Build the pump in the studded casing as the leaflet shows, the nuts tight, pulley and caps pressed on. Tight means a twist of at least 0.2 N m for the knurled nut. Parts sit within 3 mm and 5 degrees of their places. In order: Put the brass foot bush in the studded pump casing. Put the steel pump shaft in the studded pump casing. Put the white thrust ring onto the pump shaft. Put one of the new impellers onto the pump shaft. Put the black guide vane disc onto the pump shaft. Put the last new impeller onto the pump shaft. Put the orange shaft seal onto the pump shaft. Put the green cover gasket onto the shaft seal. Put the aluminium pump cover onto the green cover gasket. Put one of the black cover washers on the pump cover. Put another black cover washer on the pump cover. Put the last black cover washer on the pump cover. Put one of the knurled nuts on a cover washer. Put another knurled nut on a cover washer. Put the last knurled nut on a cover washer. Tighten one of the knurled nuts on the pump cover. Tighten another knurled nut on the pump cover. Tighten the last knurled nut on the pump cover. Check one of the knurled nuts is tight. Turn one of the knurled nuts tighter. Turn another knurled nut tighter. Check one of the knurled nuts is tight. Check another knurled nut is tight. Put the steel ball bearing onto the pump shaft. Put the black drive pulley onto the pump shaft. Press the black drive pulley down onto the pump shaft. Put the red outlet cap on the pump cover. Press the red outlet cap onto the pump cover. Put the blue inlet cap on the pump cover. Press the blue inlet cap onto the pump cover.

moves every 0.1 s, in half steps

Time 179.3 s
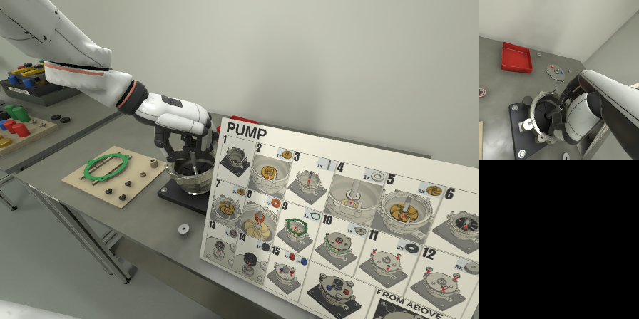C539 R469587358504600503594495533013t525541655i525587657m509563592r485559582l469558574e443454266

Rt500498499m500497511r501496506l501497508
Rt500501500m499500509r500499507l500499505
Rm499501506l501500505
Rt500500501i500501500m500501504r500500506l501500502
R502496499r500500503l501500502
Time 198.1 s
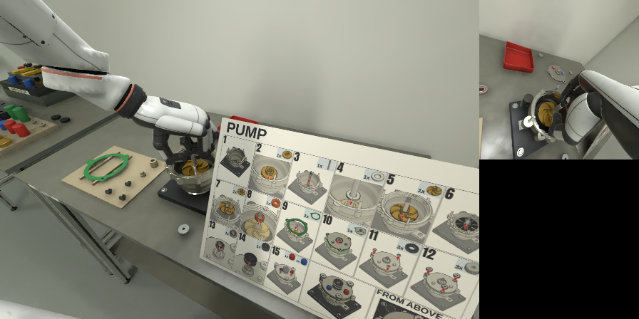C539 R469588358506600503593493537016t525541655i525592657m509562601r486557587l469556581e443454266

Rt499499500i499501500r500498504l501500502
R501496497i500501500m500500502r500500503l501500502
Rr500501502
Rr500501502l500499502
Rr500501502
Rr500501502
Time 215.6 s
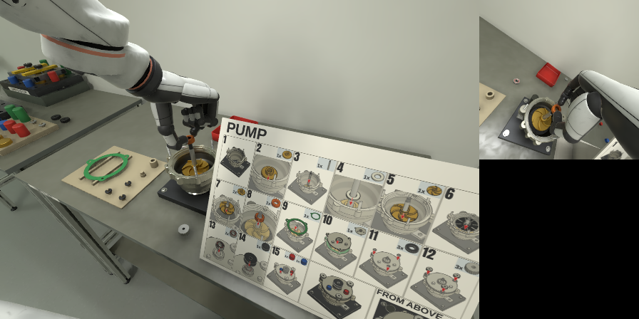C539 R469575360504600506550493586007t524545655i525584657m509564589r485561580l469559572e445450244

R501512497t502509497i501492497
R502512499
R502512499
R499512498
R499510498
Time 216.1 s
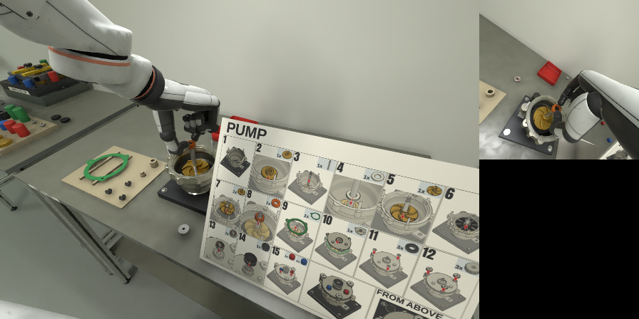C539 R469579359504600506550493586007t525546655i525584658m509564589r485561580l469559572e445450246

R502508499
R502508499
R502506499
R502504499
hold
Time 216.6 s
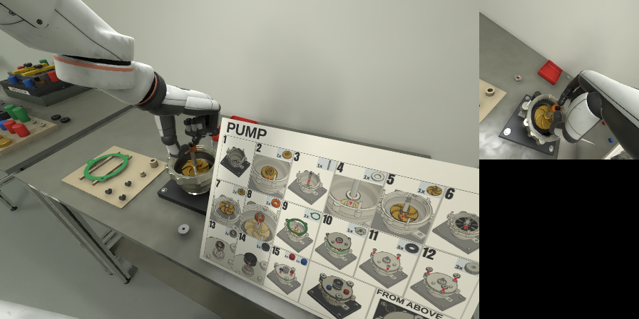C539 R469581360504600506550493586007t525546655i525584658m509564589r485561580l469559572e446450248

hold
hold
R499502498
R499504498
R499506498
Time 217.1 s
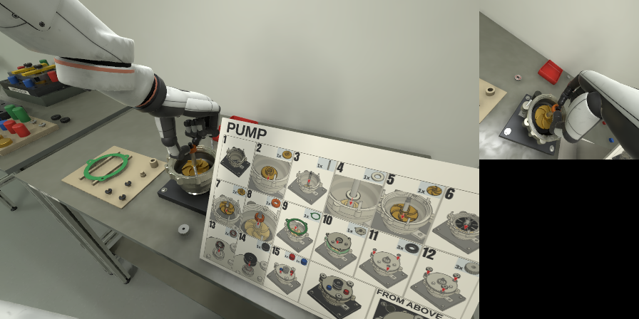C539 R469581360504600506550493586007t525546655i525584658m509564589r485561580l469559572e446450249

R499508498
R499510498
R499512498
R501514497
R501512497
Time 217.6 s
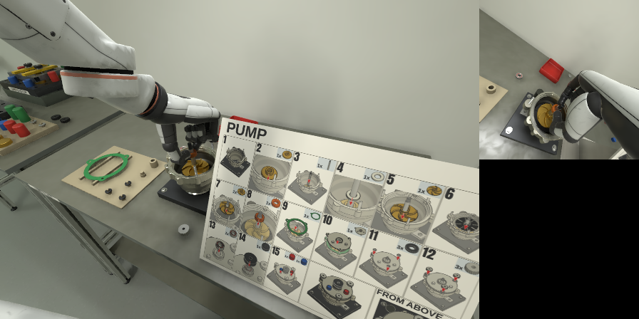C539 R469585359504600506550493586007t525546655i525584658m509564589r485561580l469559572e446451251

R502510499
R502510499
R502508499
R502504499
hold
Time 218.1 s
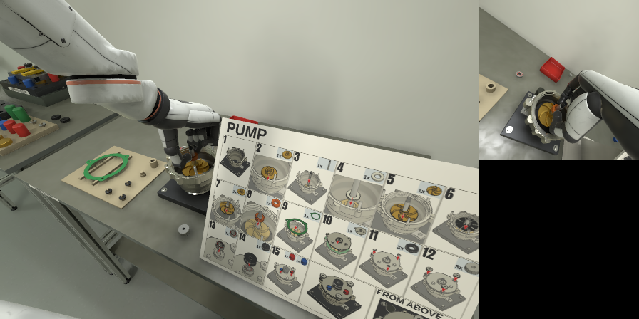C539 R469587359504600506550493586007t525546655i525584658m509564589r485561580l469559572e446451254

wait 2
Rt501504498i501496498
Rt500499500i500499500
Ri500501500
Rt500498500i500502500
Rt500497500i500503500
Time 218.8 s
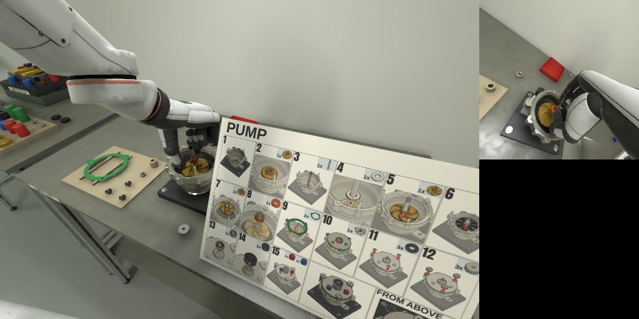C539 R469587359504600506550493586008t525545655i525585658m509564589r485561580l469559572e446451254

Rt499493500i499508500m500498507r500500504l501498505
Ri499509499m500497510r500499506l500498505
Rt499497500i499507499m500499512r500497510l501498508
Rm500500509l501499506
Rr500500504l501499506
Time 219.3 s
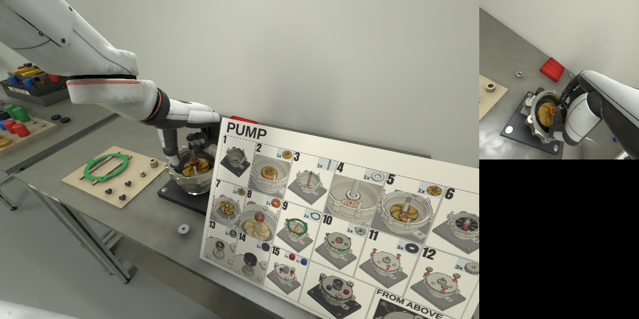C539 R469587359504600506550493586018t524539655i524594657m509562602r486558589l470556581e446451254

Rm500500503r500500503
Ri500499500r500500503
Ri500500499
R502496499i500500499m500500501r500499502l500500501
Rt500499499i500501500
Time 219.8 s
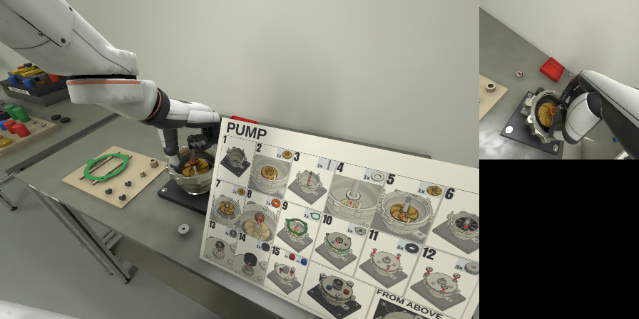C539 R469587359504600506550493586018t524539655i524594656m509562605r486558593l470556584e446451254

hold
hold
R499500498t500505500i500495500
R497502499t501508500i501492500
R497504499t500504500i500496500
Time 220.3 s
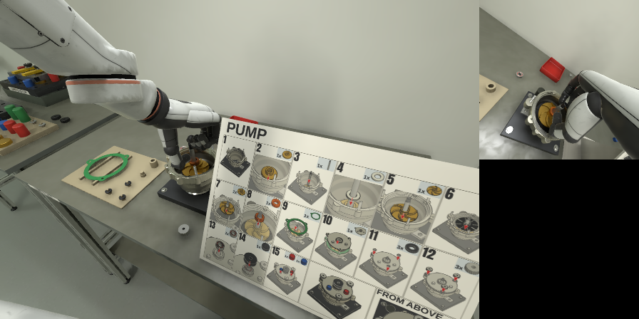C539 R469587359504600506550493586011t524544654i525590657m509561605r486557594l470556585e446451254

R499506498t500503499i500498499m500500499r500500499l501500499
R501506497t500497500i500498500m499500500r501500500l501500500
R501508497t500501500i500495500r500500501
R500506500t500502501r500500501
R500506500t500505500i500496500
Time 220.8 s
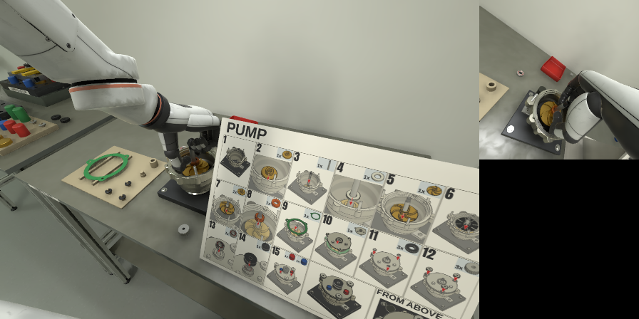C539 R469589360504600506550493586008t524545655i525586657m509561605r486557594l470556585e446451256

R500504500t500504500
R501504497t500501500i500499500
Rt500504498i501494497m500501498r500500498l500500498
Rt500501500i500498500m500501501r500500499l500499500
Rt500502499i500497498m500501501
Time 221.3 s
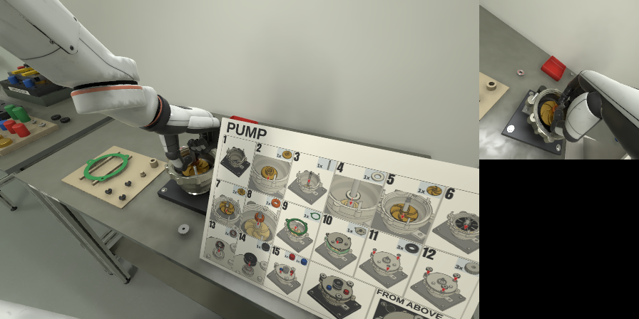C539 R469590359504600506550493586002t524549654i526583656m509562604r486557593l470555584e447451256

Rt501506498i501494498m500500498r500500497l500500498
Rt500500501i500501501m500500501r500500501l500501500
R499500498
R499502498l500500502
R499504498
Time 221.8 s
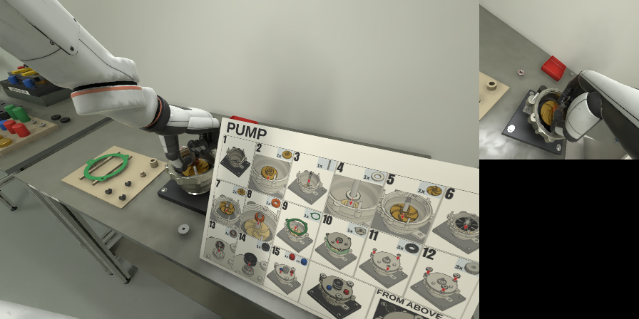C539 R468591359504600506550493586002t524550655i526584657m509562605r486557594l470556585e447452257

R502504499
R502506499i500500499
R501508497
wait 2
Rt500500501i500499500r500500499
Rt500502500i500497499m500500497r500500497l501500497
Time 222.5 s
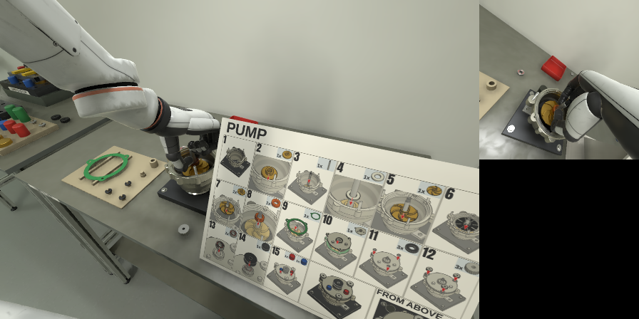C539 R469591359504600506550493586001t524551653i526584656m509562605r486557594l470556585e447452257

Rm500499495r500500496l501500496
R499508498r500500496
Rm500500495r500500496l500501497
R501510497
R501512497m500501497r500501497l500501497
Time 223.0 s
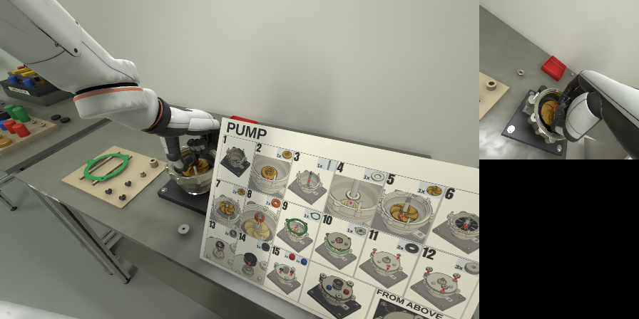C539 R469592360504600507550492586000t524552652i526584655m509562598r486557588l470556579e447452258

Rm500501497
R501512497
hold
hold
R498512496m500500501r500501499
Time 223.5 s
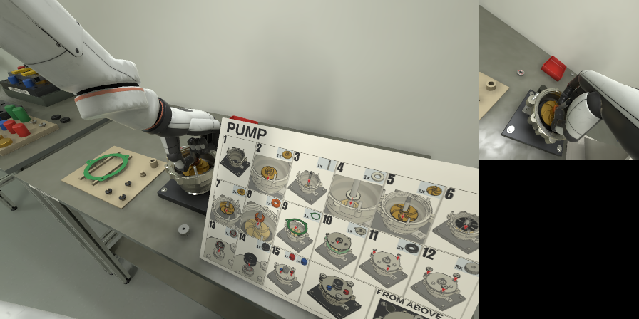C539 R469592360504600507550492586000t524552652i526583655m509563596r486558586l470557578e447452258

hold
hold
R500514496
R499516494
R499518494
